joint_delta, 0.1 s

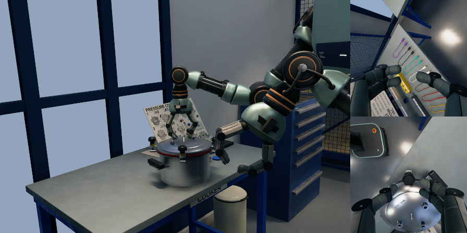R joints 31 6 81 5 -112 0, 566 -277 239, -1 0 -100, 100 -2 -1, 41, tips 0 -30 146, 12 29 147, -12 28 147. L joints -12 28 141 19 -90 21, 438 281 319, 58 0 -81, -81 0 -58, 25, tips 0 22 130, 12 -20 131, -12 -20 130. Torso joints 943. Base. Camera 505 895 556, 7 -98 -20, -100 -6 -4

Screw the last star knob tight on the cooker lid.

R517502462500521496503t500498500i500502500m500502500 L501499499500500499500t500501500i500500500m500500500 B500500500
